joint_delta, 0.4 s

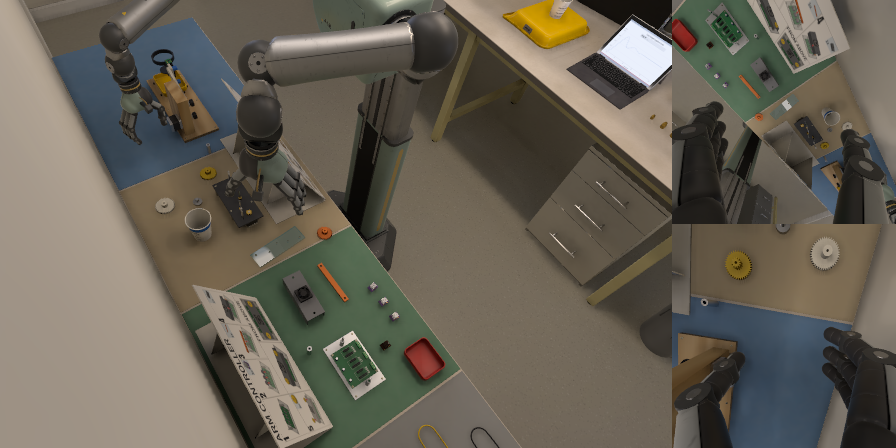R joints 83 30 -103 52 -69 17 100, 654 -269 1023, -2 20 -98, 97 25 3, 89, tips 0 -54 145, 23 52 147, 0 52 147, -23 53 147. L joints 144 36 -144 86 -79 42 -95, 560 365 1364, 0 0 -100, 77 -63 0, 126, tips 0 76 145, 23 -74 147, 0 -74 147, -23 -74 147. Torso joints 938. Base. Camera 801 884 2160, -35 -41 -84, -84 54 8

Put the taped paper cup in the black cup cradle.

R509387446516478401539499t500500500i500500500m500500500r500501500 L500498500498499501499500 T499 B500500500
